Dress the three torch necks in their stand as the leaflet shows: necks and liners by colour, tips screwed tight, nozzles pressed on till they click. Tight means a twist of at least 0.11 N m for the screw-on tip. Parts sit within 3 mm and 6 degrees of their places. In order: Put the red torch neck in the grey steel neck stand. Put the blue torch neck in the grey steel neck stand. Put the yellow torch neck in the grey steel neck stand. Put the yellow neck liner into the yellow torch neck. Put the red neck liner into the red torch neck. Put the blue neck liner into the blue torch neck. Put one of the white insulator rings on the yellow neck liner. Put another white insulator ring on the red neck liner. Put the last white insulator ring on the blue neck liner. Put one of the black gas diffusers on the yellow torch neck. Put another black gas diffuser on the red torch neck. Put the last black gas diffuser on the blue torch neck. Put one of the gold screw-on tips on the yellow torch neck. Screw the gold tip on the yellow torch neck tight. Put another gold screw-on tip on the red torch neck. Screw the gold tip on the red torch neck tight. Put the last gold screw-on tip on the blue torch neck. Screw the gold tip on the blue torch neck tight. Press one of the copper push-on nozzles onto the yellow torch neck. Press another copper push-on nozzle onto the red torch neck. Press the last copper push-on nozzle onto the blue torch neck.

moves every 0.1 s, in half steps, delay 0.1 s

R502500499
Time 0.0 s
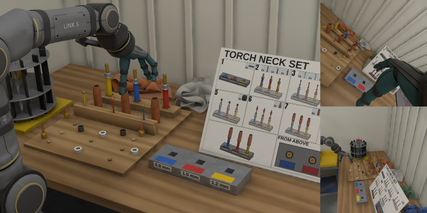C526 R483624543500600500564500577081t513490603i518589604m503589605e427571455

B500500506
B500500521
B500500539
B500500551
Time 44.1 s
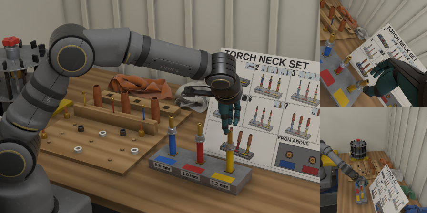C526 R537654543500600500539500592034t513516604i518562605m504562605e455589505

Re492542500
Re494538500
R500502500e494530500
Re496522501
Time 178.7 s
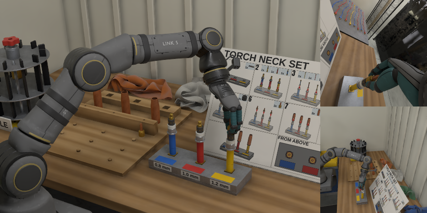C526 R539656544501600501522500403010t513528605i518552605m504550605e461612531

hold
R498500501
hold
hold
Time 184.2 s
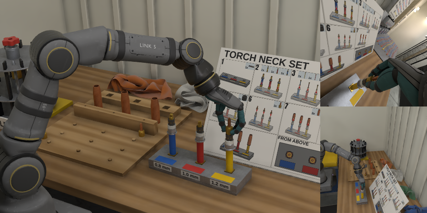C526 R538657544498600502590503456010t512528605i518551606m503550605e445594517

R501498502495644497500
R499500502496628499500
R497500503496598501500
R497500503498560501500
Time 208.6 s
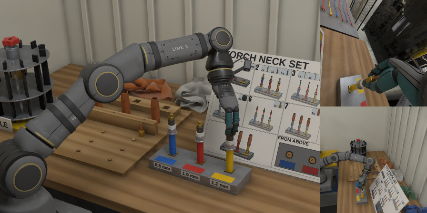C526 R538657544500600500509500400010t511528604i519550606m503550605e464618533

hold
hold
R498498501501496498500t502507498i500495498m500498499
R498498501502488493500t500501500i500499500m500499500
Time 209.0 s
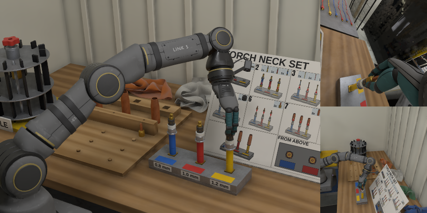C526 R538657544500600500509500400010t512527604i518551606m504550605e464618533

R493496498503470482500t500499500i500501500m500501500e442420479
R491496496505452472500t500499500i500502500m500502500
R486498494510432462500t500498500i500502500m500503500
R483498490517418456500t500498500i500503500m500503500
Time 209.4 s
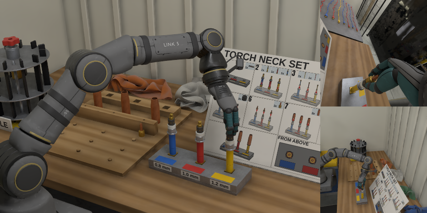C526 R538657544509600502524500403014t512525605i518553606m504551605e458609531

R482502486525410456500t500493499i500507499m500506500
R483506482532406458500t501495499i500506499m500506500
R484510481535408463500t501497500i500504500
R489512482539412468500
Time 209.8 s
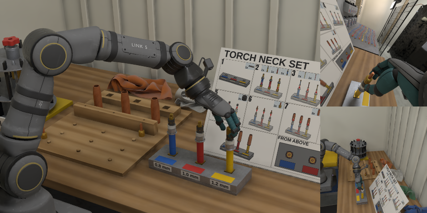C526 R536657542527593526569500428026t512520604i518559605m504558605e436591514

R491510484534426474500
R498504486524452481500
hold
hold
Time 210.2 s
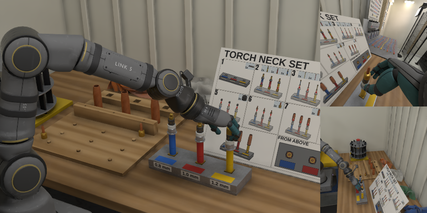C526 R535658541525584548588500453026t513520605i518559606m504559605e431588506

R502500499
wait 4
R502502499
hold
hold
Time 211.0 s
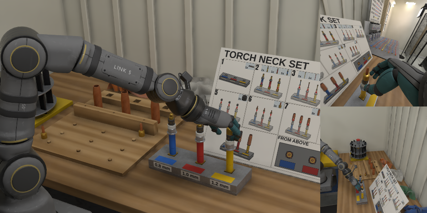C526 R535658540525584549589500454026t513520605i518559606m504559605e431588506

hold
hold
Rt500498500i499502500m500489501
Rm500482491
Rt500498500m500482491
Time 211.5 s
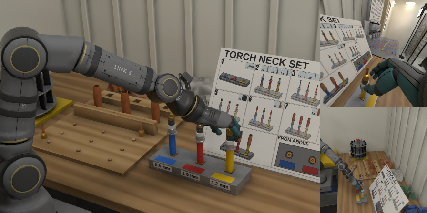C526 R535658540525584549589500454024t512519605i518561606m503550604e431588506

Rm501483490
Rm501489490
hold
hold
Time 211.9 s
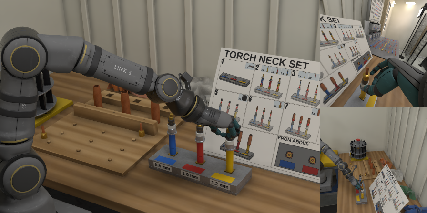C526 R535658540525584549589500454016t512518605i517561606m504533590e431588506

Rm500499498
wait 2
R505500509
R509500518
R512500522
R512500522
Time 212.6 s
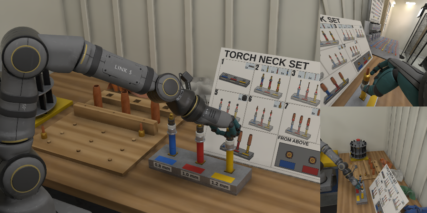C526 R536658541525584549589500454016t512518605i517561606m504532589e431588507

hold
R505500509
hold
hold
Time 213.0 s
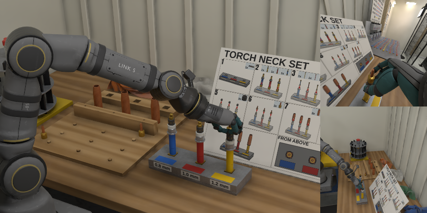C526 R537658544525584549589500454016t512518605i517561606m504532589e433589508

hold
Rt501514500i501489500
Rt503523497i500483496m500499499
Ri500482495
Rt502516496i499481492
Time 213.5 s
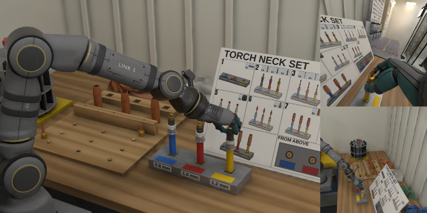C526 R537658544525584549589500454002t513527605i518553605m504532588e433589508

Rt503525491i499481492
Rt504531486i498481491
Rt503534483i497482491m500500501
Rt502532484m500500502
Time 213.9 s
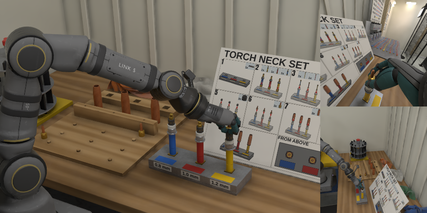C526 R537658544525584549589500454000t515531605i519551605m504532588e433589508

Ri498480490
Rt501530485i498479490m500499502
hold
hold
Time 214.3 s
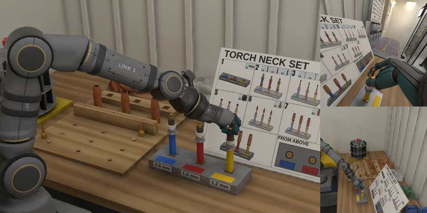C526 R537658544525584549589500454000t516534605i523550604m505532589e433589508

R502498499m500499499
hold
R500498500500504500500m499498498
R499500502498520501500i495479490
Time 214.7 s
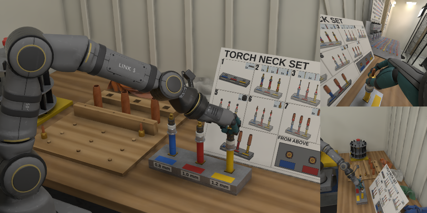C526 R537658544525584549589500454000t517534604i521551605m505532588e433589508

R499500502499542502500m498497499
R499498504498560501500m499496499
R501496504499570498500
R501496504499574496500
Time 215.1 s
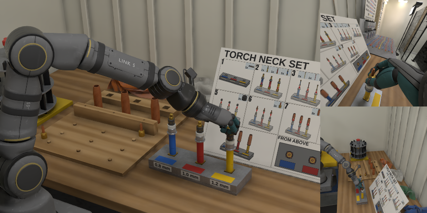C526 R537658544533584543578501437000t518534605i521551605m504531588e433589512

R499496504499574498500
R499496504498574499500e529520552
R499496504498574501500
R500496506498574501500
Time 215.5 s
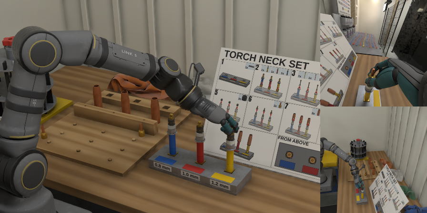C526 R538658544548584527549500413000t518534605i521551605m504531589e437592520

R499498504500574500500
R500498506500574500500
R499498504500574500500
R501498504498574501500
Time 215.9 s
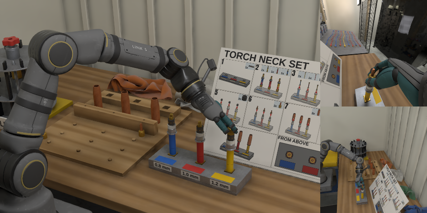C526 R538658545555583507512501401000t517533605i521551605m504532589e443599530

R501498504498572501500
R501498504499572502500
R501498504499570502500
R501500502501552502500
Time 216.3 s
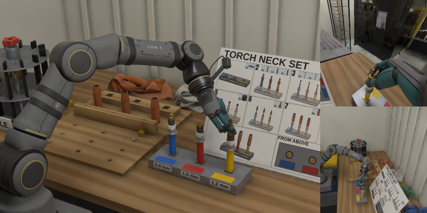C526 R538658545553583486475500403000t515533605i521551605m504533590e453610538

hold
R499500498500514500500
hold
hold
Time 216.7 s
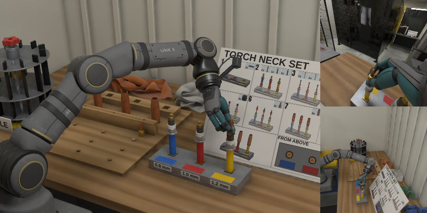C526 R538658545550584478458501409000t514533605i522551605m504533590e457616539

hold
hold
Rt499497499i501508500m501497497
Rt499484499i501509499m502495496
Rt500485499i500510499m502494495
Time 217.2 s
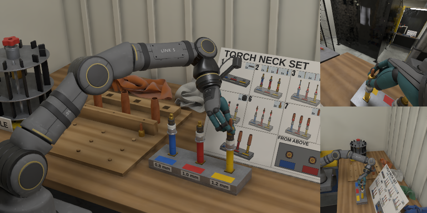C526 R538658544550583477458501409002t514529604i522556605m505531588e457616539

Rt500482498i500510498m502496496
Rt499490500i501505501m500501501
Rt499497501i501501501m499503503
Rt499502501i501497501
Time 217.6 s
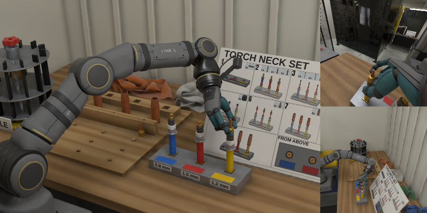C526 R538658544550584477457500410021t513513604i523564605m506529587e457616539

Rt500504501m499502502
hold
hold
hold
R500498500
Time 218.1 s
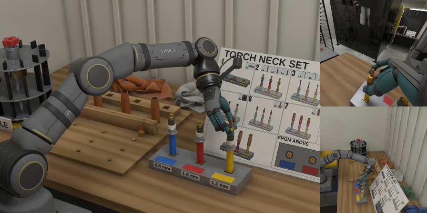C526 R538658544550584477457500410016t513517605i523561605m505531588e457616539

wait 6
R485494506t499501500i495500501m499526516
R474486511
R472472512
R475460509500498500500i498499500m500512504
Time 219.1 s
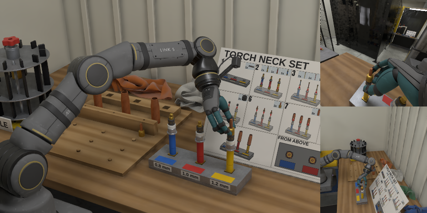C526 R536657545550584477458500409026t513518605i519561606m504552603e455614540

R459456509501490502500
R430462515501478504500m500504501
R394478523502464508500
R369496530503450510500
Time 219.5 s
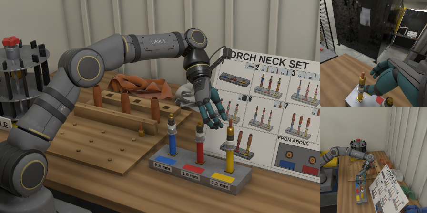C526 R529651547551584480463500407030t512518605i518561606m504560605e447605537

R358510535501438512500
R355518538500426515500
R356522540499414517500
R356524542497404519500
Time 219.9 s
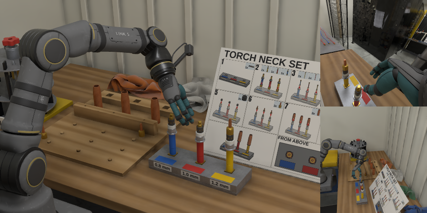C526 R511651553550586495489500401030t512518605i518561606m504561605e433594528

R360526543495394520500
R369526545493386521500
R377524545489382520500
R386522544486380518500
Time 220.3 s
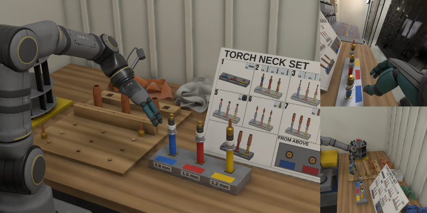C526 R487656561536591520549500413030t512518605i518561606m504561605e421586506

R390522545483380515500
R394522546483380513500
R397522549482382509500
R398522551481382505500
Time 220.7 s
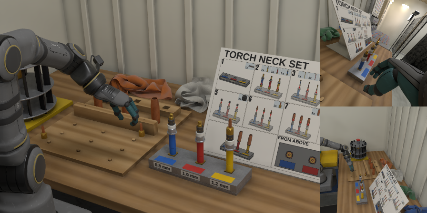C526 R471659567516595527587499451030t512518605i518561606m504561605e419586495

R395522554480380503500
R391524557479380500500
R387524563479380498500
R381526566479382493500
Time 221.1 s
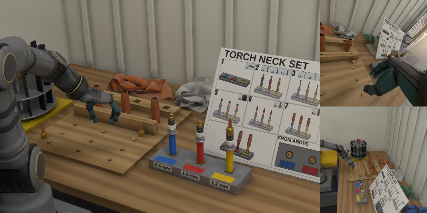C526 R452663576497598519598499520030t512518605i518561606m504561605e420588487

R375528572483386492500
R371530575487394489500
R368530578489404491500
R371530582491416490500
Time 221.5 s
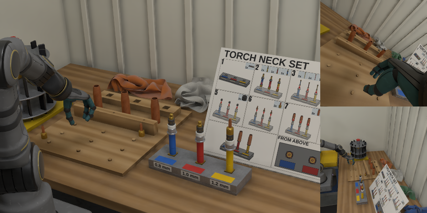C526 R433667586495600506570499571030t512518605i518561606m504561605e421587493

R375530581493428491500
R383528578496440493500
R400524567496452495500
R422520555499466496500
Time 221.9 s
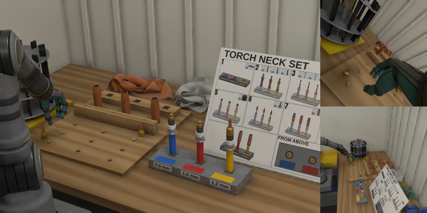C526 R414672598499600501538500593030t512518605i518561606m504561605e418586506

R454512536499480498500
hold
R494502508
hold
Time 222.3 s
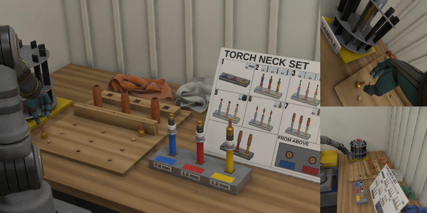C526 R406674603500600500527500596030t512518605i518561606m504561605e416587511

hold
hold
hold
hold
hold
R504500501
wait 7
R499522498
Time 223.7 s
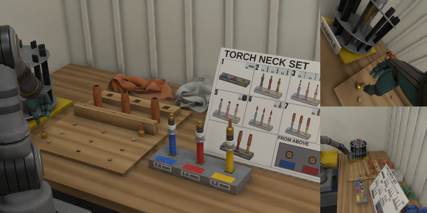C526 R406674604500600500527500596030t512518605i518561606m504561605e416587511

R499544498
R499566498500498500500
R501572498
R501564498
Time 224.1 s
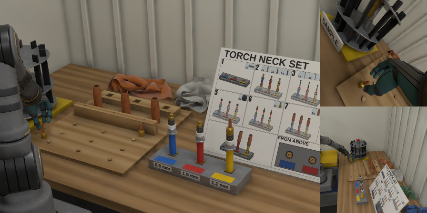C526 R406682603500600500526500596030t512518605i518561606m504561605e415588516

R499548498
R501530498
hold
hold
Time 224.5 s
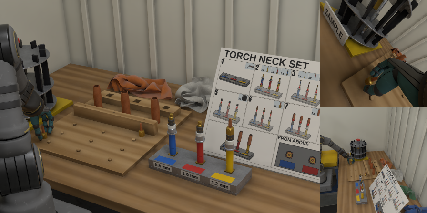C526 R406688603500600500526500597030t512518605i518561606m504561605e413589519

hold
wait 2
Rt500507500i500494500m500495500
hold
Rt500507500i500494500m500495500
